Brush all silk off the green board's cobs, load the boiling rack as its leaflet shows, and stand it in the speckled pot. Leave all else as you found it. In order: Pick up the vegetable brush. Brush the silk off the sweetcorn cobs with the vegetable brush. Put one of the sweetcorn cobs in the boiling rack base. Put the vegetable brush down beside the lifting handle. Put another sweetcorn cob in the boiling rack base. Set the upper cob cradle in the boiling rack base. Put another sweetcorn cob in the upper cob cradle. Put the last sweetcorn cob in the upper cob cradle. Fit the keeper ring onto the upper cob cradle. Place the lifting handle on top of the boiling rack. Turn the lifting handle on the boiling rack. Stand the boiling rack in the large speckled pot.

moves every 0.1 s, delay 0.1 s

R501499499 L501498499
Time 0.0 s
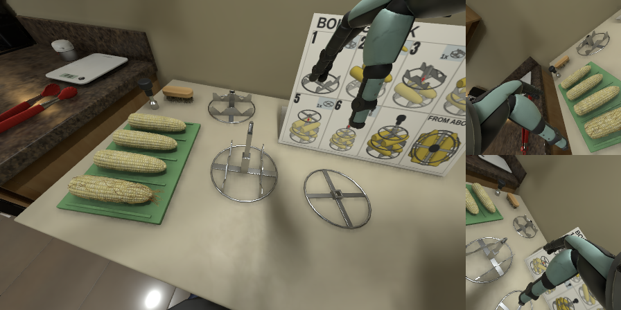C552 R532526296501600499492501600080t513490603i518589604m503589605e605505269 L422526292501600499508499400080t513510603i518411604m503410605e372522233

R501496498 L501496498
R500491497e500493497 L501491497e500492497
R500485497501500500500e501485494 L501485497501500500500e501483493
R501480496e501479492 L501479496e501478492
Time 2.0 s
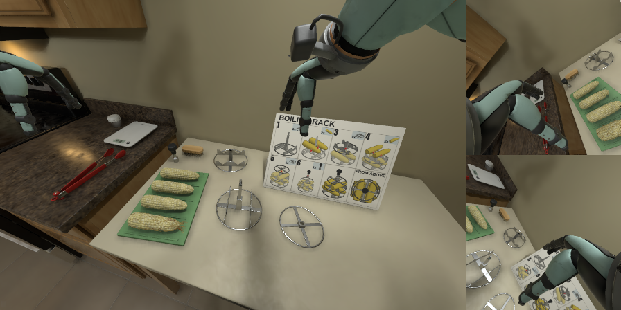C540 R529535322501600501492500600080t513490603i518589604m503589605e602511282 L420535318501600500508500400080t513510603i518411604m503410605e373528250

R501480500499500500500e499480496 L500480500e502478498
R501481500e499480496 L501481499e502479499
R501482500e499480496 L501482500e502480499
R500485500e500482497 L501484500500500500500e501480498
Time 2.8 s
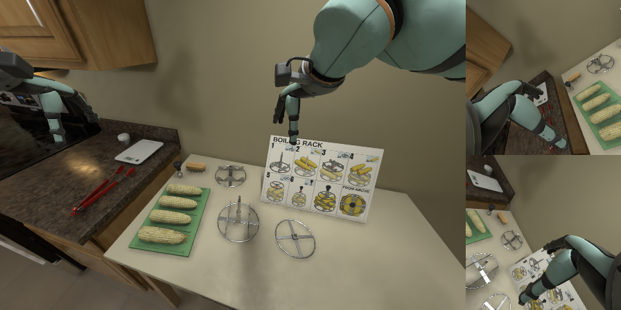C536 R529540330501600499492501600080t513490603i518589604m503589605e601512286 L419540326501600498508498400080t513510603i518411604m503410605e374528255

hold
hold
hold
L501497498
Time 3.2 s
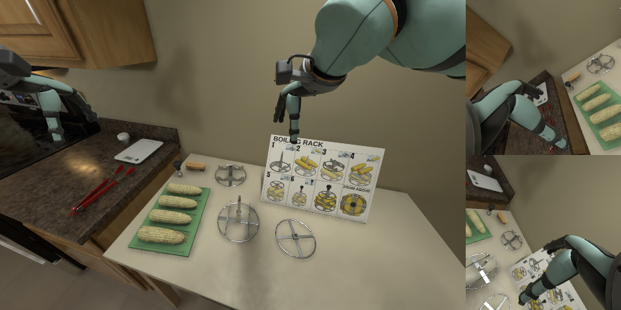C537 R529540330501600499492501600080t513490603i518589604m503589605e601512286 L419539326501600499508498400080t513510603i518411604m503410605e374528254

L502495500503502501500
L503492503506504502500
L504489505508506503500e500498498
L506485506512509505500e500497496
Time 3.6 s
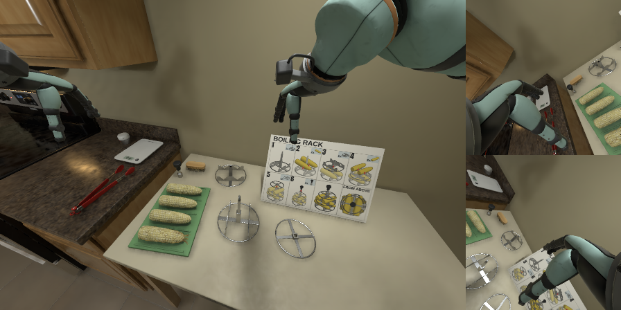C537 R529540330501600500492501600080t513490603i518589604m503589605e601512286 L420537327499600505504505400080t513510603i518411604m503410605e374528254

L507479507516512507500e499498495
L508473509519515509500e499498495
L509468510523516512500e498498494
L510464510527517515500e498499493
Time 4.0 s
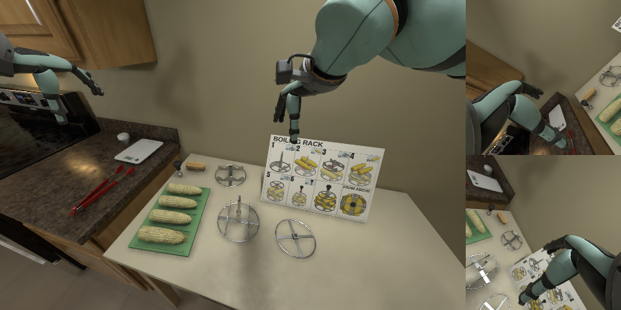C537 R529540330501600500492501600080t513490603i518589604m503589605e601512286 L422529332492596526486525404080t513510603i518411604m503410605e374527252

L512460509530517518500e498499492
L512458509533517521500e498500492
L512458508534516522500e498500491
L512464507534514522500e497501491
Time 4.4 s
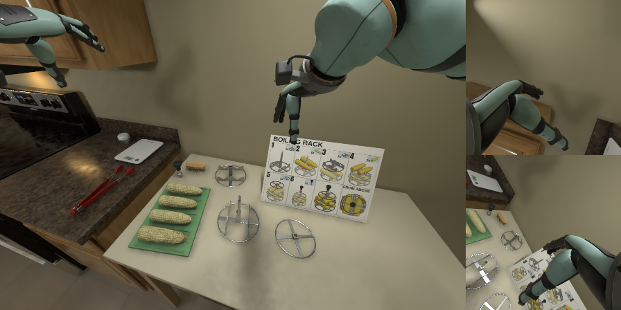C537 R529540330501600500492501600080t513490603i518589604m503589605e601512286 L427509339479565573448556436080t513510603i518411604m503410605e373526249

L512474507532514522500e497502493
L512486507529514524500e497502492
L514499505527515527500e498503493
L517509500525516532500e498504495
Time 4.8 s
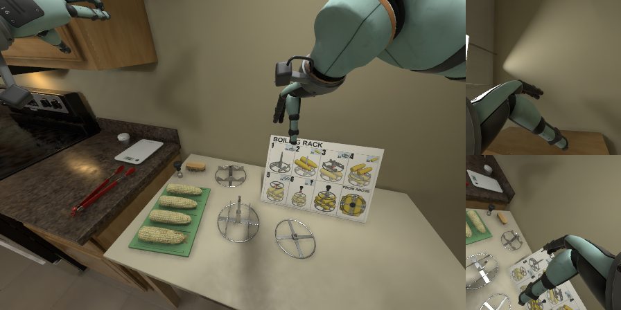C537 R529540330501600500492501600080t513490603i518589604m503589605e601512286 L432498344483517597418552477080t513510603i518411604m503410605e372526246

L520515494526516540500e498503495
L525517487531515550500
L528518479538514557500
L530520473544515562500
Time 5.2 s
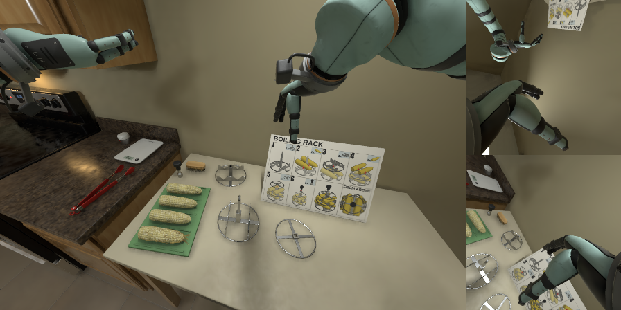C537 R529540330501600500492501600080t513490603i518589604m503589605e601512286 L443503339512469594401489509080t513510603i518411604m503410605e371527243

L529525470548516565500e501496498
L524531471551518564500e501495498
L517537472550521563500e501496499
L507542476546522562500e501497499
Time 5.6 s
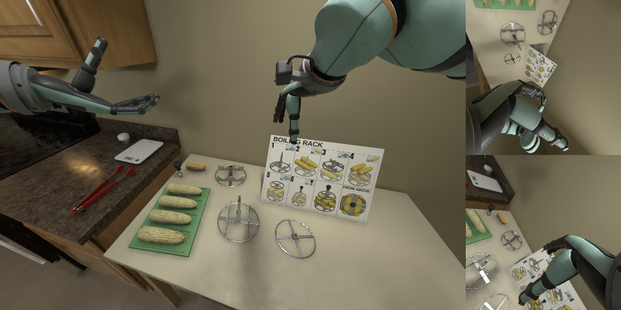C537 R529540330501600500492500600080t513490603i518589604m503589605e601512286 L455513328567452556447416492080t513510603i518411604m503410605e371526241

L496545481542523560500e501498500
L487545486536525557500e501498500
L478542491531524554500e501497500
L471536495526523552500e501498500
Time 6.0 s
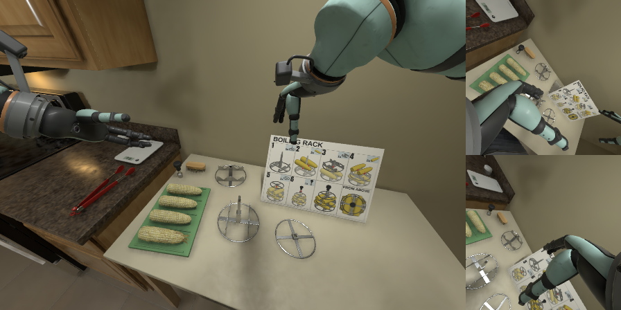C537 R529540330501600500492501600080t513490603i518589604m503589605e601512286 L454539317597523505520428434080t513510603i518411604m503410605e371525240

L467529497521521549500e501497500
L465523499516519545500
L465516500512516541500
L466510501509514536500
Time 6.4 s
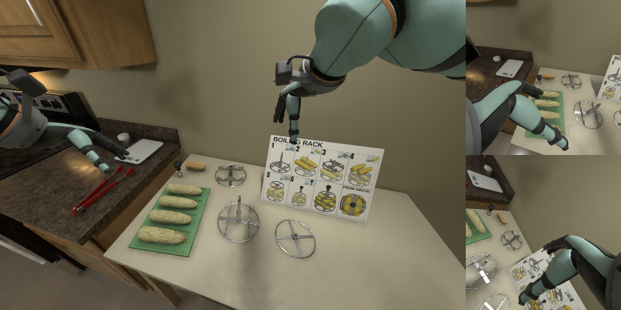C536 R529540330501600500492501600080t513490603i518589604m503589605e601512286 L437554316558582495531473409080t513510603i518411604m503410605e371525239

L469505501507512531500
L473502500505509527500
L479500500503506522500
L485498500502505516500
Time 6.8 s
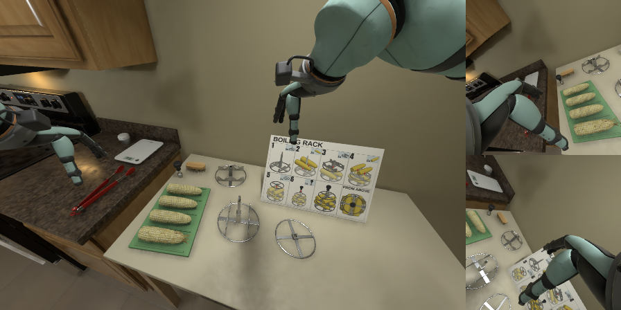C536 R529540330501600500492501600080t513490603i518589604m503589605e601512286 L422558316516599498523494403080t513510603i518411604m503410605e371525238

L490497499501503511500
L494498499500502507500
L498498499500501503500
hold
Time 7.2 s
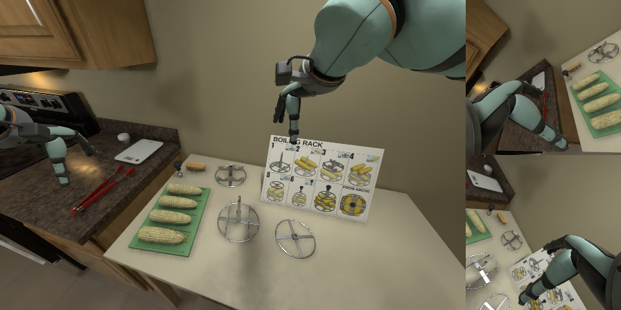C536 R529540330501600500492501600080t513490603i518589604m503589605e601512286 L417558317501600499519498402080t513510603i518411604m503410605e371525238

hold
L501499499
hold
R508502499500502500500 L500503505t500495501i500505501m500506500
R522507498500506500500 L499511517t500490501i500510501m500511500
R537514498500509501500 L498520529t500490503i500506502m500504501
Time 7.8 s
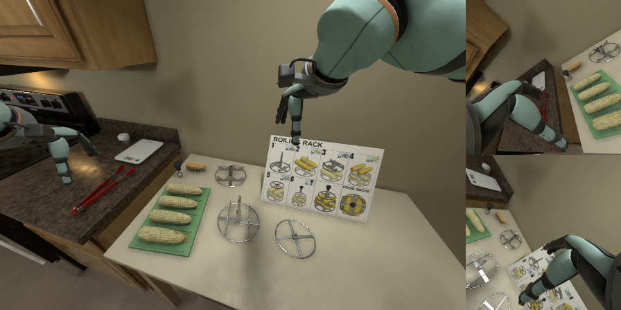C536 R531541330501600500494500600080t513490603i518589604m503589605e602512286 L417559319501600499519499402080t513508604i518414605m503413605e371525239

R548519498500512501500 L497526538t500497500i500501500m500501500e506501527
R553521497499514500500 L498528542t500497500i500503500m500503500
R554520497499514500500 L498528543t500484501i500511501m500507500
R549517496500512499500 L496529542t501466498i499522500m500513499
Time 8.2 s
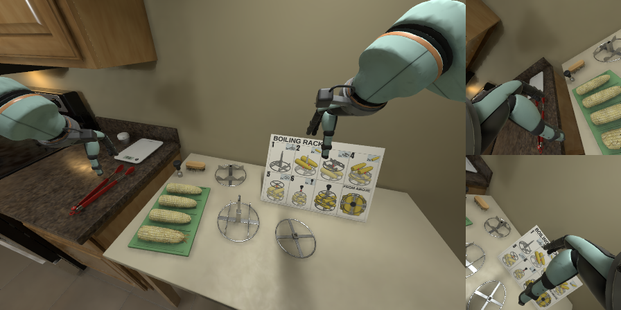C537 R552549329500600499513501599080t513490603i518589604m503589605e614518275 L415570336501600498519498402069t513501605i518420607m503419605e374525251

R540515495500511499500 L494530540t500501500i500496499m500501500
R526510496500508499500 L493529540t500506499i500494499m500499500
R510503498 L493529542t499520499i501489498m500495500
L493530544
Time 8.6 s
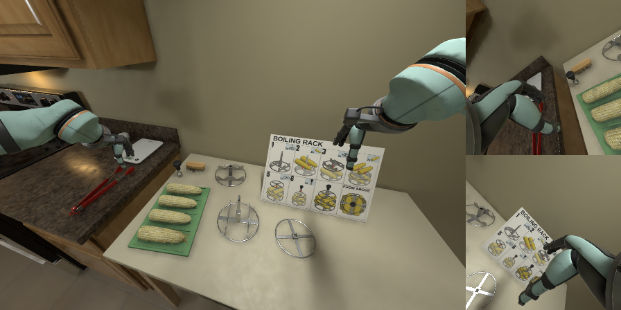C537 R567556328500600499527501596080t513490603i518589604m503589605e622524264 L412584355501600498519497402056t513492606i517423606m503423606e378530266

R499499500 L494531544t500506499i500499499
L495530542
L496529540
L497526536
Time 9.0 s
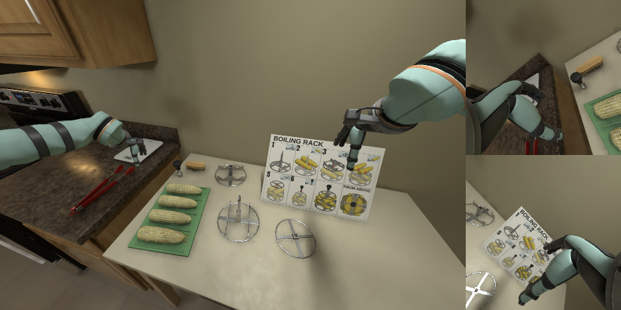C537 R567556328501600499527501596080t513490603i518589604m503589605e623524263 L410598374501600497519497402065t513500605i518422605m503422605e386539280

L497521529
L497514518
L498506507
hold
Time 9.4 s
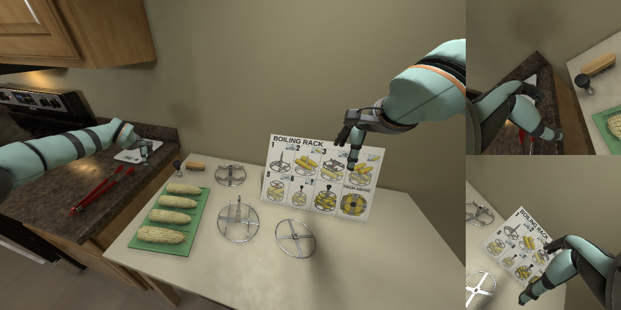C537 R567556328501600499527501596080t513490603i518589604m503589605e622524263 L409607385501600498519498402066t513500604i518422605m503422605e396548290

L500498499
hold
hold
hold
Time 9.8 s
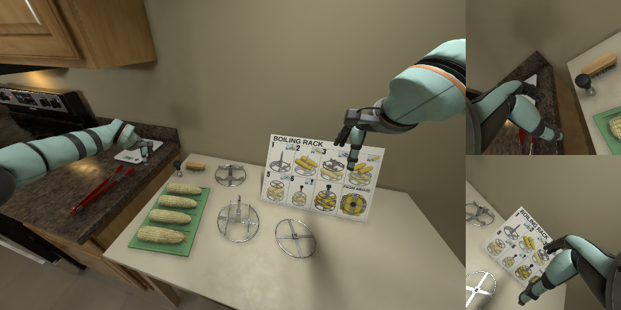C537 R567556328501600499527501596080t513490603i518589604m503589605e623524263 L409607386501600499519498402066t513500604i518422605m503422605e396549291

R500498499 L500497499
R500497498 L500496498
hold
hold
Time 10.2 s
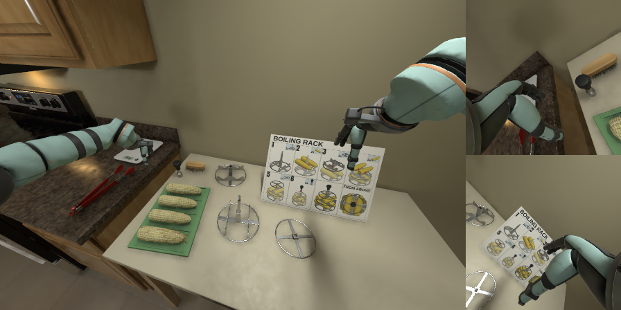C537 R567555327501600499527501596080t513490603i518589604m503589605e623524263 L409606386501600499519499402066t513500604i518422605m503422605e396548291

hold
L500499499 B500501499
B502505491
B505512476
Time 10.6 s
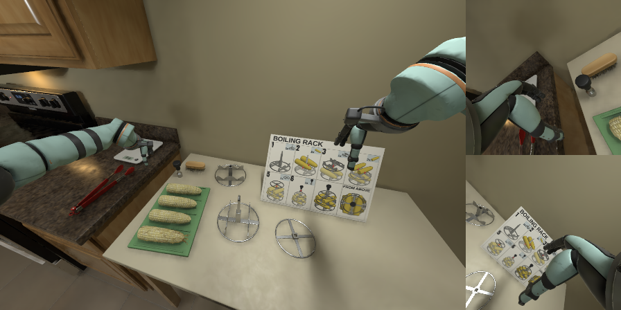C537 R567555328501600499527501596080t513490603i518589604m503589605e622524263 L409606386501600499519499402066t513500604i518422605m503422605e396548290

B509521460
B512528447
B514531438
B515533435
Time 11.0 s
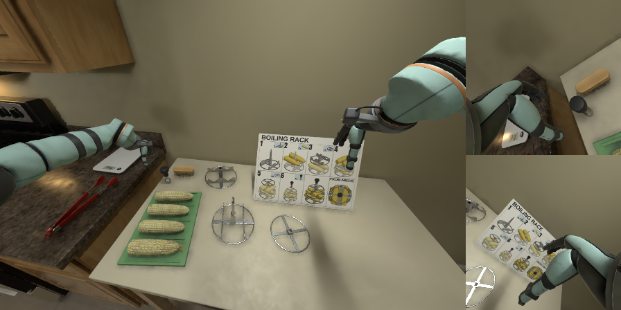C537 R567556328501600499527501596080t513490603i518589604m503589605e622523267 L408606386501600499519499402066t513500604i518422605m503422605e395549288

B514532438
B512528445
R503499498500500501500 B510523456
B506515471
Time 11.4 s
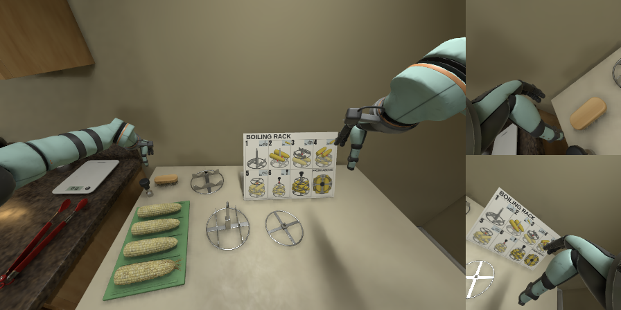C537 R567555327501600499527501596080t513490603i518589604m503589605e624524265 L409607386501600499519498402066t513500604i518422605m503422605e397548288

B502506488
hold
hold
hold
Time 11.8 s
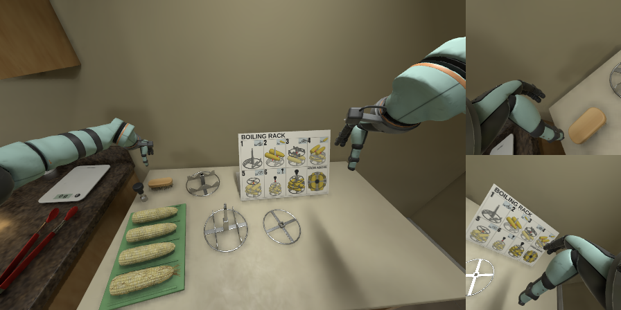C537 R567555327500600499527501596080t513490603i518589604m503589605e623524262 L409606385501600499519499402066t513500604i518422605m503422605e396548291

R499499500
hold
hold
hold
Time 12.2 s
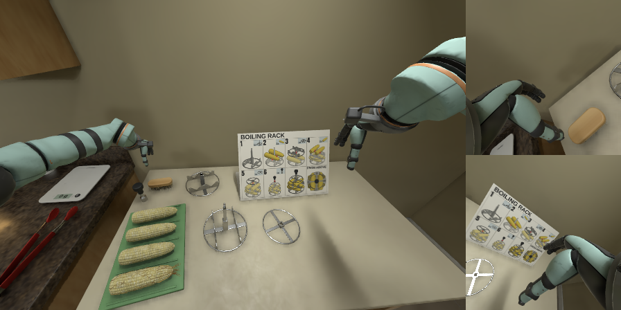C537 R567555328500600499527501596080t513490603i518589604m503589605e623524263 L409606386501600499519498402066t513500604i518422605m503422605e396548291

hold
hold
L501511499
L502526500
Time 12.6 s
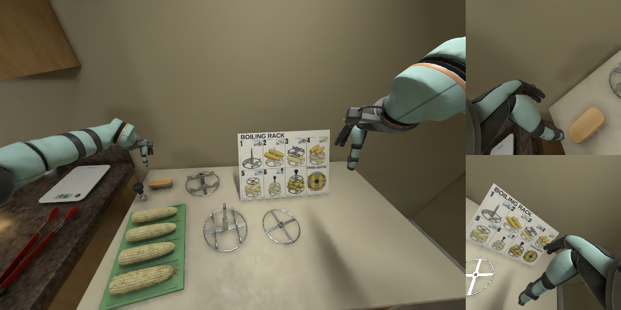C537 R567555327500600499527501596080t513490603i518589604m503589605e622524263 L409607386501600499519499402066t513500604i518422605m503422605e396548291

L502535501
L501537500
L502530500
L501520499
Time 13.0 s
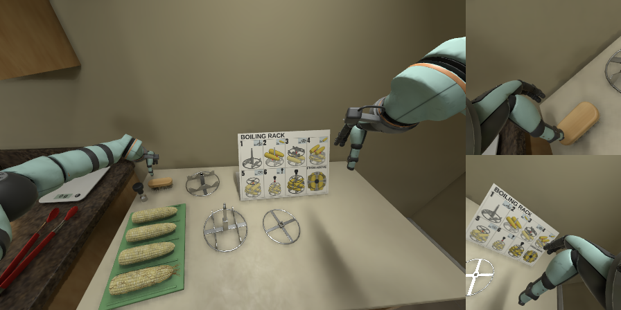C537 R567556328500600499527501596080t513490603i518589604m503589605e623524263 L410623386501600498519498402066t513500604i518422605m503422605e398556292

L501509498
L501502498
L500499499
hold
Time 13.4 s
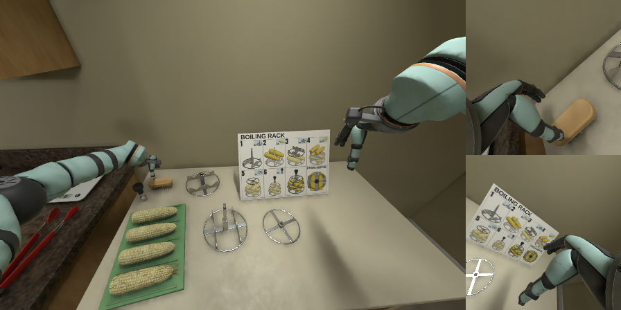C537 R567555327500600499527501596080t513490603i518589604m503589605e623524263 L410627386501600499519499402066t513500604i518422605m503422605e400560293

hold
L506505492500499500500
L512513487
L509518490500499500500
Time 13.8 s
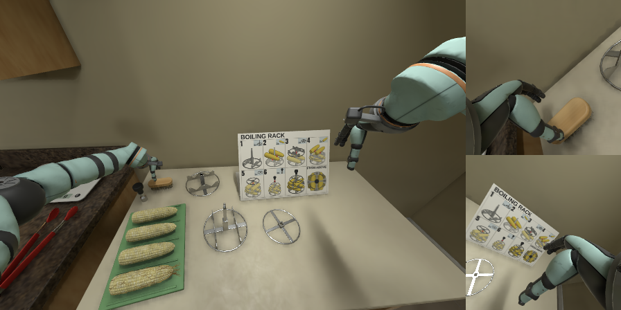C537 R567556327500600499527501596080t513490603i518589604m503589605e623524263 L412629385500600499520499402066t513500604i518422605m503422605e399560293

L504521494
L501522497
L500518499
L500510499
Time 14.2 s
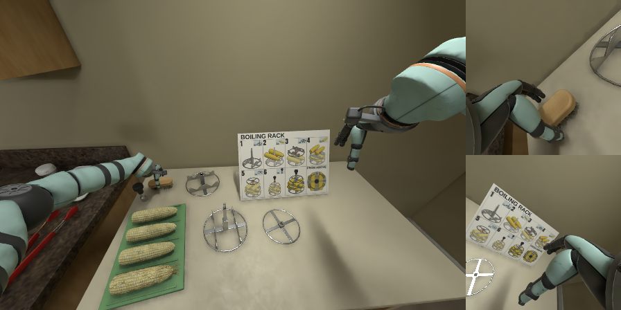C537 R567555328500600499527501596080t513490603i518589604m503589605e623524263 L414639383501600498521498402066t513500604i518422605m503422605e400565293

L500502498
hold
hold
hold
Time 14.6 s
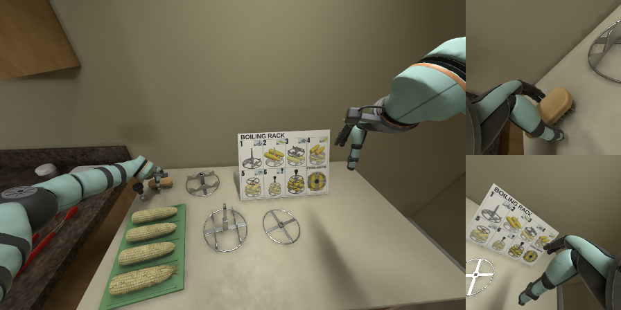C537 R567555327500600499527501596080t513490603i518589604m503589605e623524263 L414641383501600498521498402066t513500604i518422605m503422605e401567293

hold
Lt500495500i500506500m500505500
hold
Lt500495500i500506500m500505500
Lt500495500i500506500m500505500
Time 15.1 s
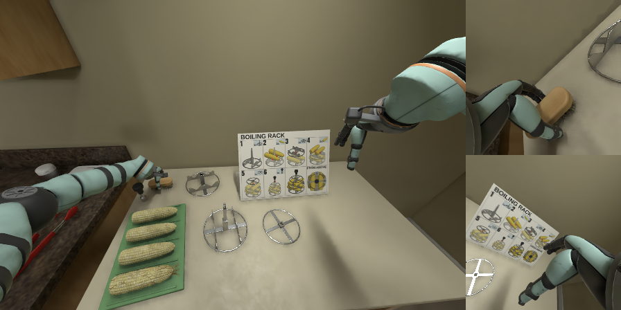C537 R567555328500600499527501596080t513490603i518589604m503589605e623524263 L414641383501600498521498402057t513496604i518427605m504426605e401567293

Lt500495500i500506500m500505500
Lt500495500i500505500m500505500
Lt500496500i500505500m500505500
Lt500496500i500505500m500505500
